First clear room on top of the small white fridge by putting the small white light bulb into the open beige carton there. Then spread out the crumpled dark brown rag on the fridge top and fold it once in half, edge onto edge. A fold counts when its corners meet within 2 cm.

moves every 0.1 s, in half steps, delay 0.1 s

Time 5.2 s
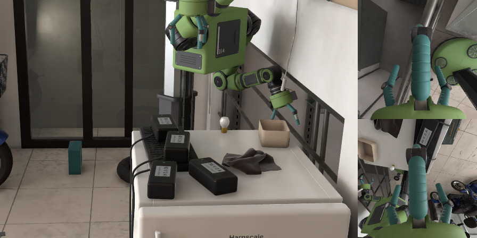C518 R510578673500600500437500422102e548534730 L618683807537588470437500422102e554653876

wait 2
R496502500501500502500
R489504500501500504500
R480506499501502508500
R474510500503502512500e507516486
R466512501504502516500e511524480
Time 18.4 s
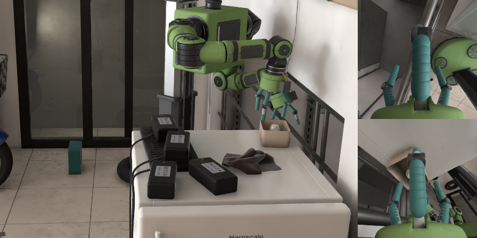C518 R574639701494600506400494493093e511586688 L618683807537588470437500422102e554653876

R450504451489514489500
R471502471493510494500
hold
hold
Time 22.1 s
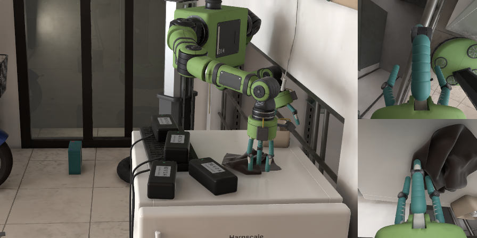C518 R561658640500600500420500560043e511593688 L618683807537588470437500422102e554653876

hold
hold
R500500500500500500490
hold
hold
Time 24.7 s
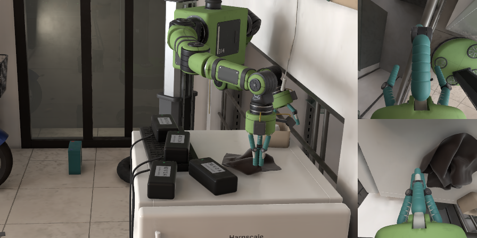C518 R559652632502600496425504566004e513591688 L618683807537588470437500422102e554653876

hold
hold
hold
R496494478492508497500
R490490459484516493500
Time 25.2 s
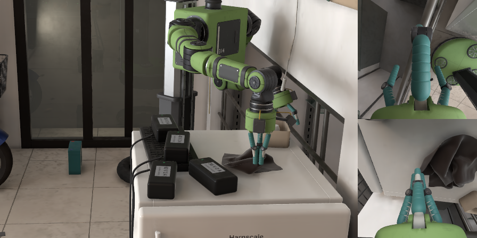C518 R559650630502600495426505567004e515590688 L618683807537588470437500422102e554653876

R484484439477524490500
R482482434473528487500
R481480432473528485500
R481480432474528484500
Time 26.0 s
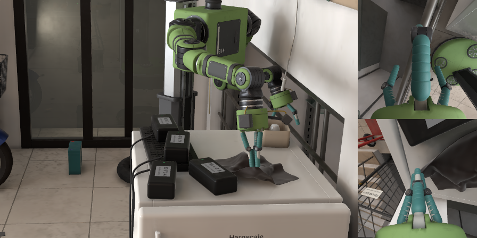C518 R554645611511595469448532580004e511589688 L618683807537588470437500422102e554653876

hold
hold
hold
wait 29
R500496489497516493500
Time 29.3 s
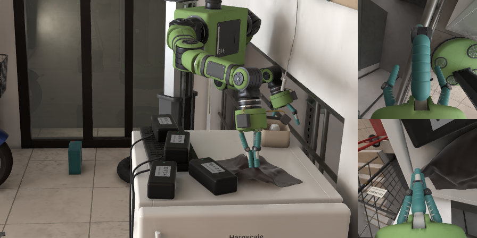C518 R554645610511594467450534580004e509589688 L618683807537588470437500422102e554653876

R500494478494532485500
R498490468491546478500
R498490468490550476500
R497490467490550474500
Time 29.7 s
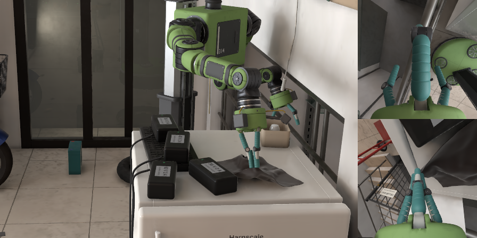C518 R554644607513592462468540586004e509589688 L618683807537588470437500422102e554653876

R498490468489550472500
R500490468491548471500
R500488468490548470500
R499488466492546469500
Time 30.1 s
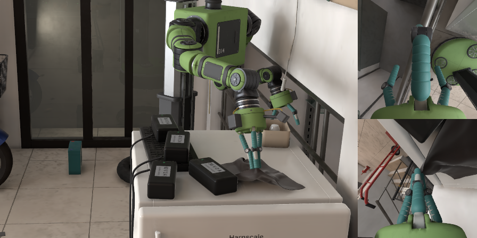C518 R553642601515586452504548588004e508590688 L618683807537588470437500422102e554653876

R498490468493544471500
R497492477496530478500
R500496489497516488500
hold
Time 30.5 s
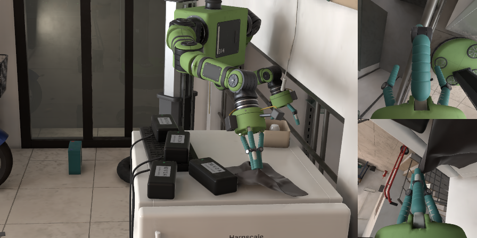C518 R553640597516583447527548583004e509590688 L618683807537588470437500422102e554653876

hold
hold
R500514496493486509500
R500526494488472518500
R500538489482460525500
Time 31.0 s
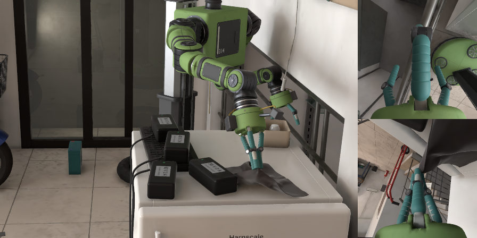C518 R553640596516582446527549583004e508590688 L618683807537588470437500422102e554653876

R500538489481458527500
R500538489481458527500
R500538489480458530500
R500538489480460530500
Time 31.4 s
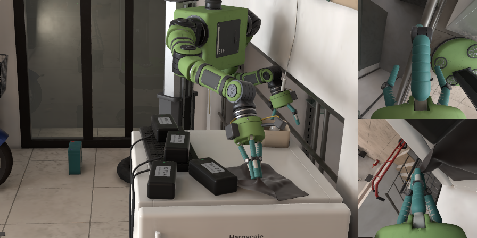C518 R553647595517579441500560580004e507594688 L618683807537588470437500422102e554653876

R500536489481462529500
R501524491487474520500
R500512496
hold
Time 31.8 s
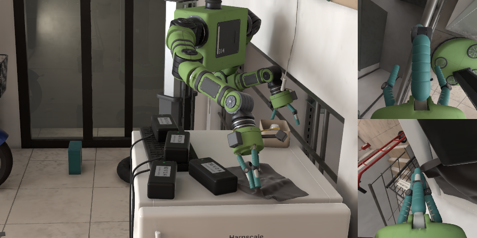C518 R553653593518575437473565571004e508597688 L618683807537588470437500422102e554653876

hold
hold
hold
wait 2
R500500500500500500527
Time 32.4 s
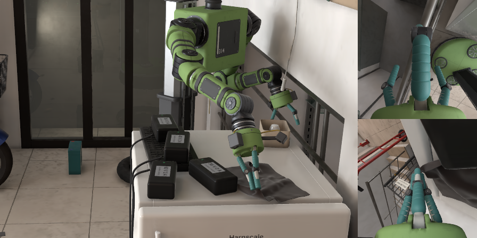C518 R553653593518575436471566569004e508597688 L618683807537588470437500422102e554653876

hold
hold
hold
hold
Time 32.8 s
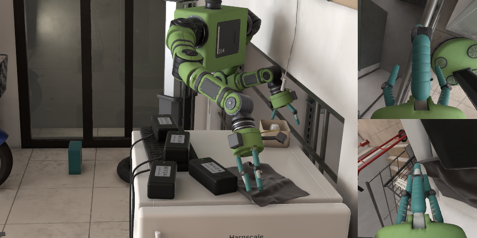C518 R553653593518575436471566569031e508597688 L618683807537588470437500422102e554653876

hold
hold
hold
R496476512
R493450526500498500503
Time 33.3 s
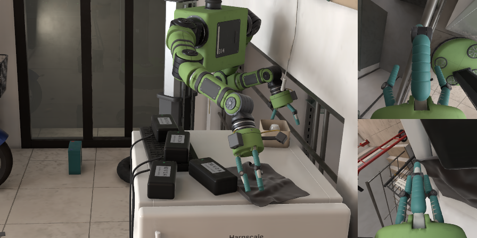C518 R553653593518575436471566569031e508597688 L618683807537588470437500422102e554653876

R490422549503498501503
R489414574504496505513e406448501
R496430598512486514500e422452503
R506454618520476524512
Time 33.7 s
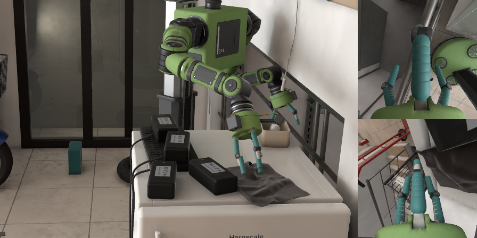C518 R552640603518576438468564569045e493589688 L618683807537588470437500422102e554653876

R514480632530468531500
R518492637532464532512
R519496639534464532500
R519496639533462530512
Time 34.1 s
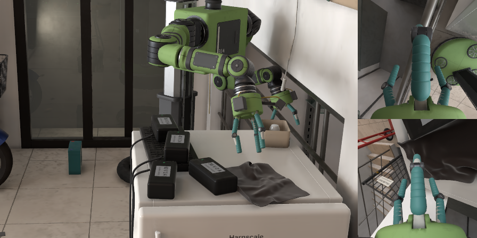C518 R554637622514586452448548570066e488586689 L618683807537588470437500422102e554653876

R519496639535462527500
R520496641536460526512
R520496641536460524500
R520496641537458522511
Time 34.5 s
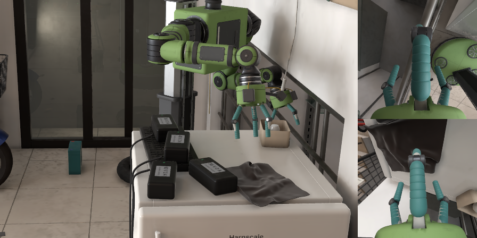C518 R557636645509595471427526564088e487584689 L618683807537588470437500422102e554653876

R520496636535458518500
R517496629535460516506e525490497
R515496608530468511500
R512498584525474509500
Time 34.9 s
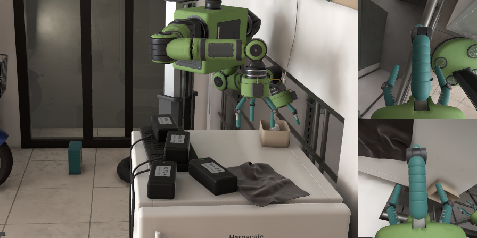C518 R560636667502600491412506548102e490583688 L618683807537588470437500422102e554653876

R507498551
hold
hold
hold
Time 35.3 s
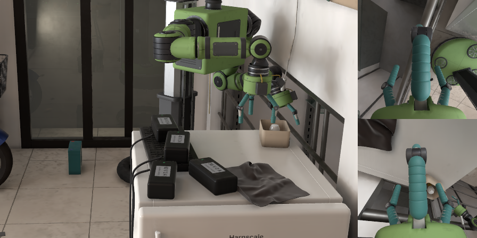C518 R561635675500600500409500540102e492583688 L618683807537588470437500422102e554653876

hold
R506514483500510500489
R511528463500522500471
R519548439500536500500
R523558422500546500469
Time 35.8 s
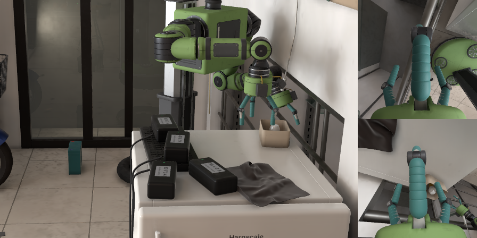C518 R562637673500600500410500545087e493583688 L618683808537588470437500422102e554653876

R524564415500550500500
R525562417498550501486
R521554429497544499500
R517540446497534499500
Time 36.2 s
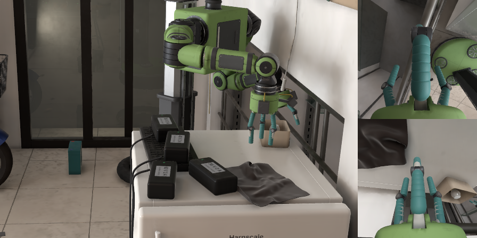C518 R565647660500600501425499567048e501587687 L618683807537588470437500422102e554653876

R510524466497520499500
hold
hold
R500500500
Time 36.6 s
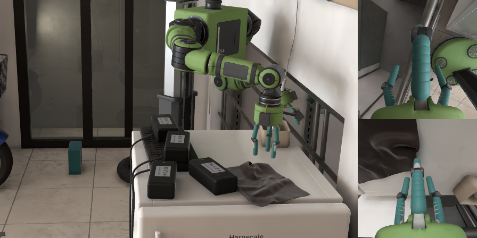C518 R568652653500600500437500577048e507589687 L618683807537588470437500422102e554653876

R500500500500500500500
hold
hold
hold
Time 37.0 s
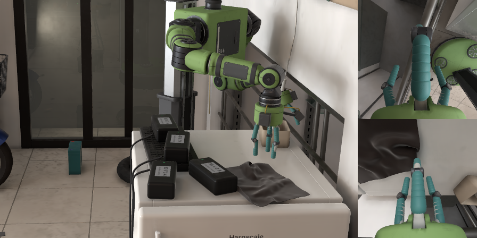C518 R568652653500600500437500577048e507589687 L618683807537588470437500422102e554653876

R499520496500500500495
R498538494500500500494
R494548491
R495544487
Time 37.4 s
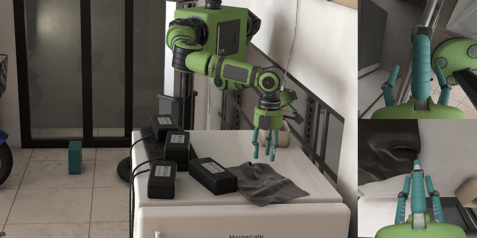C518 R567657652500600500437500577042e508591688 L618683807537588470437500422102e554653876

R494536485
R495530487
R496522491
hold
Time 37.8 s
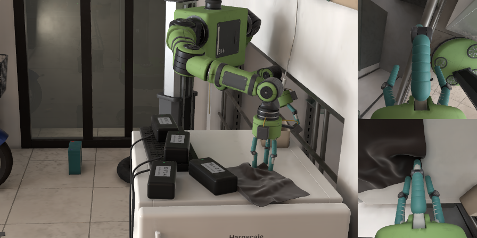C518 R567661651500600500437500577042e509593688 L618683808537588470437500422102e554653876

hold
hold
R499512496500500500490
hold
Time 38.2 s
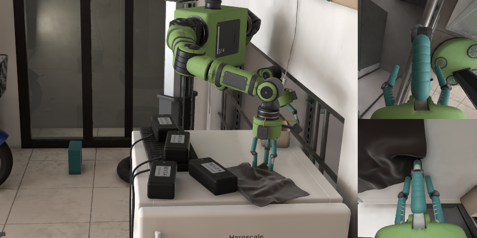C518 R566661650499600500437500577041e509593688 L618683808537588470437500422102e554653876

hold
R500512500501500497500
R502512499501500497491
hold
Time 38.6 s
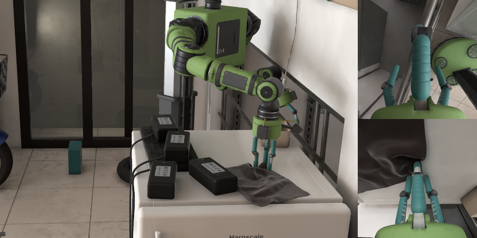C518 R566661650499600499437500578030e509593688 L618683808537588470437500422102e554653876

R502512499
hold
R502512499502500499492
hold
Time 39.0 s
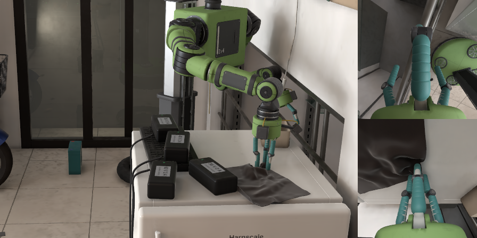C518 R566661650499600499437500578021e509593688 L618683808537588470437500422102e554653876

hold
R500512500
R500512500501498497492
R500514500
hold
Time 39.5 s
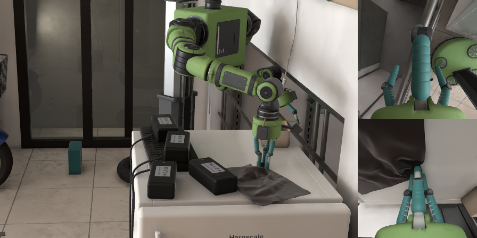C518 R566661650499600499437500578010e509593688 L618683808537588470437500422102e554653876

hold
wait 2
R501498514502496499500
R504480531502490499500
R505462545502486499500
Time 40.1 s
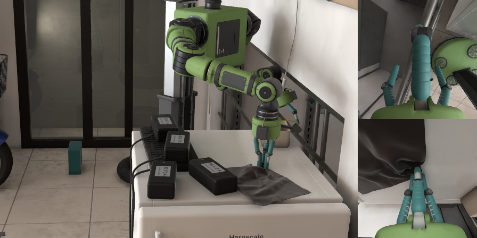C518 R566661650500600499436501577010e508593688 L618683808537588470437500422102e554653876

R503446551500484500500
R502440553500484500500
R501440551500484500500
R503446546502486499500e484474498
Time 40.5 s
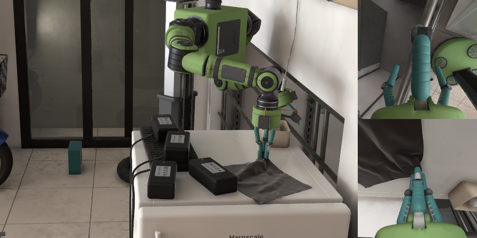C518 R567653659500600499429501571009e503589687 L618683808537588470437500422102e554653876

R503454540503486501500e491478499
R502470527e496482500
hold
hold
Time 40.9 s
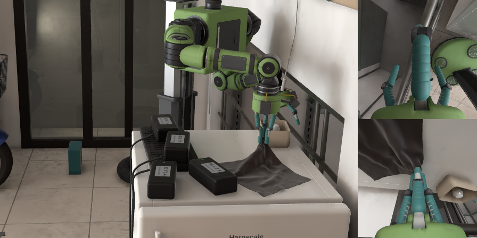C518 R567646665500600500425500566009e501586687 L618683807537588470437500422102e554653876

R500500500500500500500
hold
hold
hold
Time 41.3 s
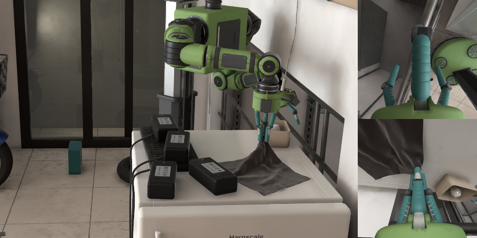C518 R567645666500600500424500565009e501586687 L618683807537588470437500422102e554653876

R490504523500492500500
R481506544500484500500
R471510568500474500500
R468512575500470500500
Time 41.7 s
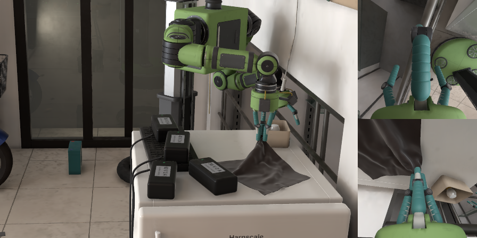C518 R565646671500600500420500560009e497586687 L618683807537588470437500422102e554653876

R465520579500470500500
R464526577502470499500
R463536573503472501500
R465542568503472501500
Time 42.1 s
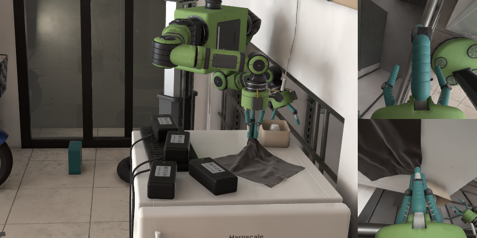C518 R559650684500600500411500545008e489587688 L618683807537588470437500422102e554653876

R468546560501478502500
R471546552500484500500
R476542542500488500500
R479538534502492499500
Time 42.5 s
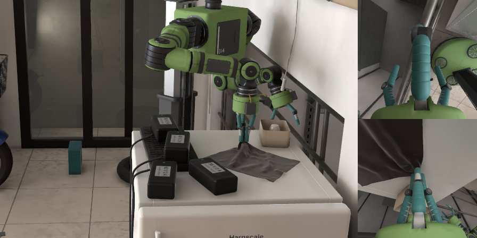C518 R555657692500600500406500535007e486589689 L618683807537588470437500422102e554653876

R486526523502494499500
hold
hold
hold
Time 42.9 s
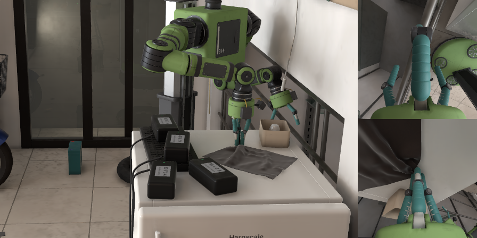C518 R552661696500600500405500532007e484590690 L618683807537588470437500422102e554653876

hold
R500502500500500500528
hold
hold
hold
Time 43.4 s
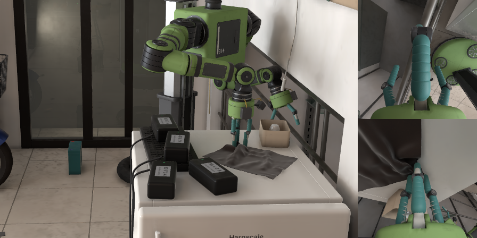C518 R552661696500600500405500532035e484590690 L618683807537588470437500422102e554653876

R500500500
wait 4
R500478500
R497452499500502500504
R485424495500510500500
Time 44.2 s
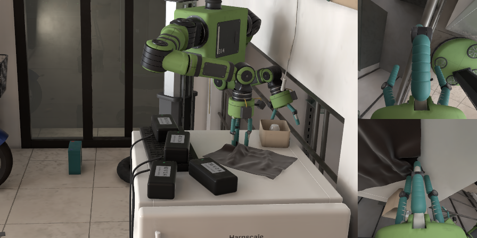C518 R552660696500600500405500532036e484590690 L618683807537588470437500422102e554653876

R467414492500520500509
R441422487501536502500
R422438482501546502504
R422456482501548502500
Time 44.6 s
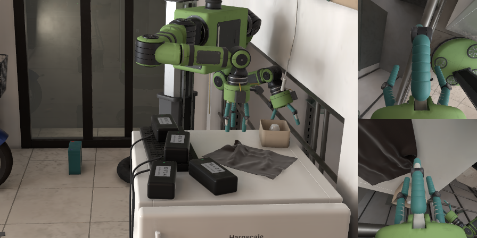C518 R545645694500600500412500547052e475586693 L618683807537588470437500422102e554653876

R434470486500540500500
R462482491500524500500
R481492497
hold
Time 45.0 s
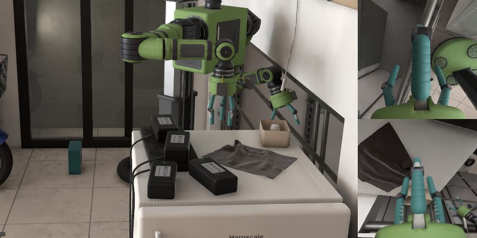C518 R536641693500600500422500562052e466585697 L618683808537588470437500422102e554653876

hold
hold
R502508495500542500500
R503516492500582500497
R506522489499616498500
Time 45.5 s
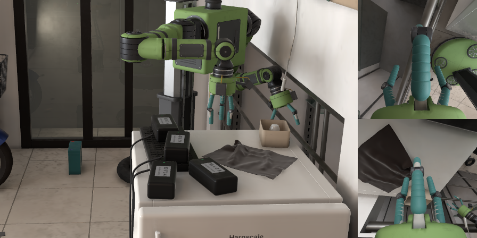C518 R536641692500600500428500570052e466585697 L618683807537588470437500422102e554653876

R506524487499624498500
R506522487499626498500
R504522488499628498500
R504522490499628498500
